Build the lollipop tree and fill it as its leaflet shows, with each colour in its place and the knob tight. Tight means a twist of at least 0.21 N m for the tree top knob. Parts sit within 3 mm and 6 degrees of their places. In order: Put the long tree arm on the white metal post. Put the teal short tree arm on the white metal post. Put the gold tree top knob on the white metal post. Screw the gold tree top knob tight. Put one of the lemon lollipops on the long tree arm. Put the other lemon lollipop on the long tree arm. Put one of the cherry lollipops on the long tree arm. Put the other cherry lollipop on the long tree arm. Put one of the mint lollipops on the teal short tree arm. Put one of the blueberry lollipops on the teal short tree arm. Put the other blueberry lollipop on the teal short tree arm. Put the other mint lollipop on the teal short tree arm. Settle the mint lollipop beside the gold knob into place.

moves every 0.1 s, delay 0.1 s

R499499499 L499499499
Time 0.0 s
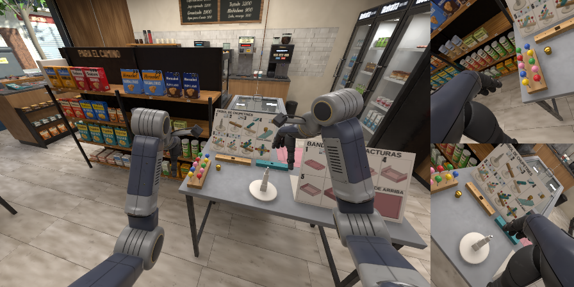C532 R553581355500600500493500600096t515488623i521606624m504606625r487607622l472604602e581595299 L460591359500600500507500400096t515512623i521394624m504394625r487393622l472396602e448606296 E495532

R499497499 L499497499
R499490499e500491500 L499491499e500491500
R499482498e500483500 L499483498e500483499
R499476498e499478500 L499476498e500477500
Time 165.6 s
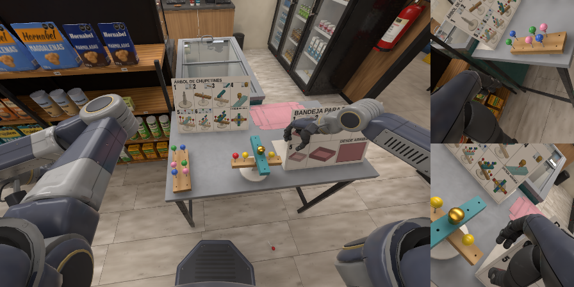C552 R570619339500600491468509594039t515519624i524574625m506574625r490540566l479539559e620559252 L385625305500600499444499417096t515512623i521394624m504394625r487393622l472396602e433564315 E500552

hold
B496496496
B488489490
B479480483
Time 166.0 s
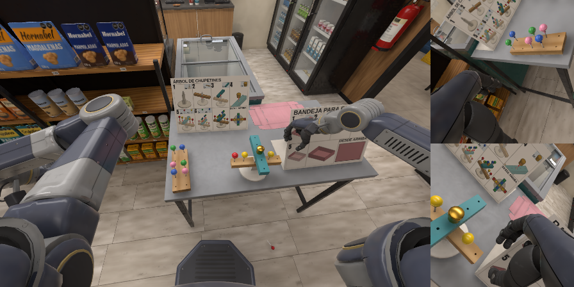C552 R570619338501600491468509594039t515519624i524574625m506574625r490540566l479539559e620559252 L385625304500600499444499417096t515512623i521394624m504394625r487393622l472396602e433564314 E500552

B471473477
B463467471
B458463466
B454460463
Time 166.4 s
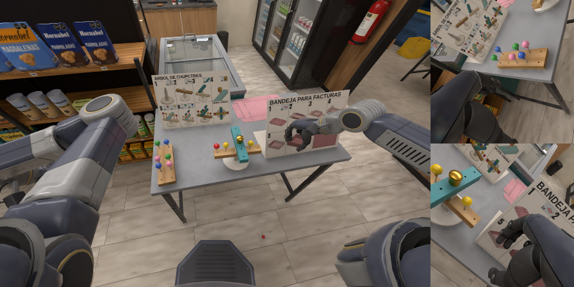C552 R570619338500600491468509594039t515519624i524574625m506574625r490540566l479539559e620559251 L385624304500600499444499417096t515512623i521394624m504394625r487393622l472396602e433564314 E500552

B452458462
B452457462
B453458462
B455461464
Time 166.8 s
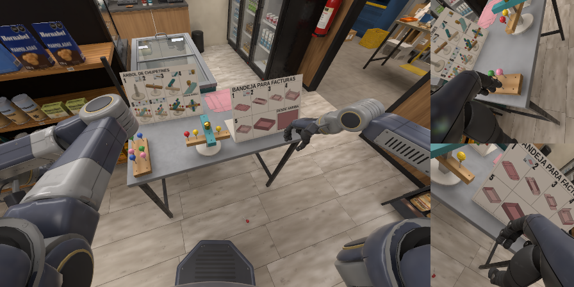C552 R570619339500600491468509594039t515519624i524574625m506574625r490540566l479539559e617559256 L385624305500600499444499417096t515512623i521394624m504394625r487393622l472396602e429564317 E500552

B460465467
B466470472
B474476478
B482483485
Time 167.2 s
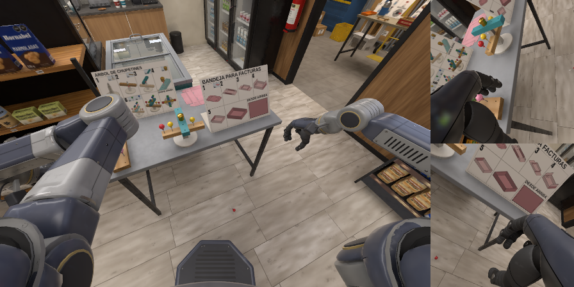C552 R569619339500600491468508594039t515519624i524574625m506574625r490540566l479539559e617559256 L384624305499600499444499417096t515512623i521394624m504394625r487393622l472396602e430564317 E500552

B490491492
hold
hold
hold
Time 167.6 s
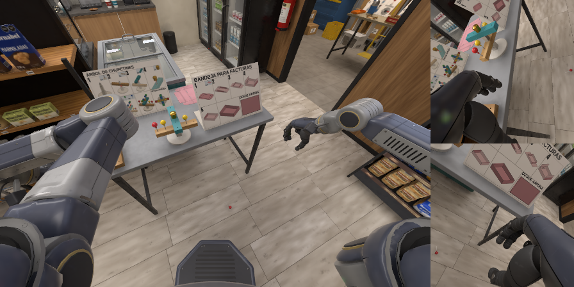C552 R569619339500600491468509594039t515519624i524574625m506574625r490540566l479539559e619559253 L384624305499600499444499417096t515512623i521394624m504394625r487393622l472396602e433564315 E500552

hold
hold
hold
R500501499 L500501499
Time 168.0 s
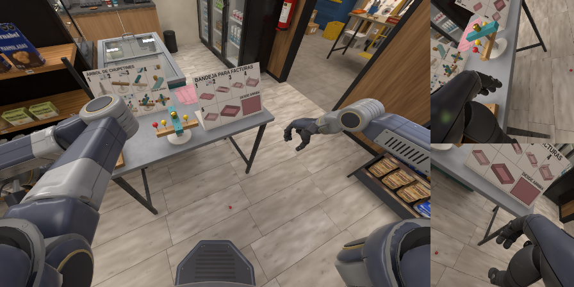C552 R570619339500600491468509594039t515519624i524574625m506574625r490540566l479539559e620559252 L385624305500600499444499417096t515512623i521394624m504394625r487393622l472396602e433564315 E500552

R499504500e500505502 L499505500e501505500
R499508500e500509502 L499509500e501509500
R499511499e500512502 L499511499e501512500
R500513499e500514501 L500513498e500514500
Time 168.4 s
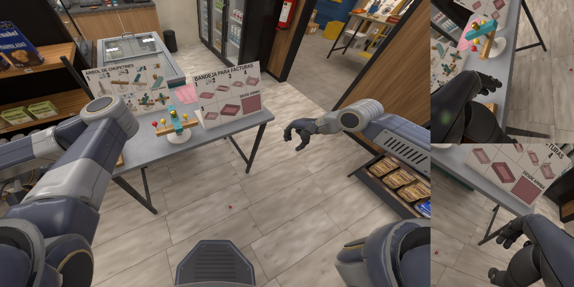C552 R570620339500600491468509594039t515519624i524574625m506574625r490540566l479539559e620560252 L385625305500600499444499417096t515512623i521394624m504394625r487393622l472396602e434565315 E500552

R500516498e500518501 L500517498e500518500
R500519499e500521501 L500520499e501520500
R499522499e500521502 L500522499e501520500
R499524499e500522502 L500524499e501522500
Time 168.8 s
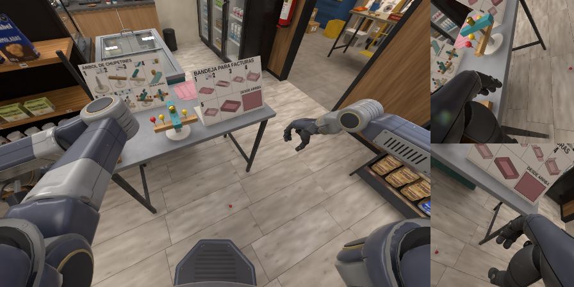C552 R570620339500600491468509594039t515519624i524574625m506574625r490540566l479539559e620559252 L385625305500600499444499417096t515512623i521394624m504394625r487393622l472396602e433564315 E500552

R500524499e500523501 L499524499e500523500
R500522499e500523501 L499522499e500522500
R500521499e500523501 L500521499e501522500
R500520499e500521501 L500520499e501521500
